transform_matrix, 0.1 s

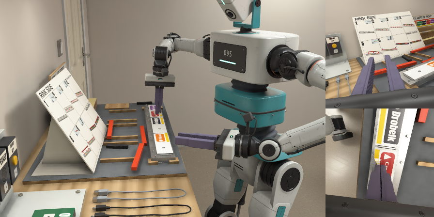R 290 -314 51, 6 -2 -100, 93 -36 7, 0. L 465 213 130, 70 -72 0, -72 -70 0, 24. Base. Camera 972 1128 531, -42 -86 -28, -90 44 -1
right matrix: 0.363 0.930 0.065 0.290 0.932 -0.362 -0.024 -0.314 0.001 0.069 -0.998 0.051; gripper: 0.000
left matrix: 0.000 -0.716 0.698 0.465 0.003 -0.698 -0.716 0.213 1.000 0.002 0.003 0.130; gripper: 0.024
base: 0.000 0.000 0.000

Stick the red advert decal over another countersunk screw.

right matrix: 0.363 0.930 0.066 0.290 0.932 -0.362 -0.024 -0.314 0.002 0.070 -0.998 0.052
left matrix: 0.002 -0.716 0.698 0.465 0.003 -0.698 -0.716 0.213 1.000 0.003 0.001 0.130
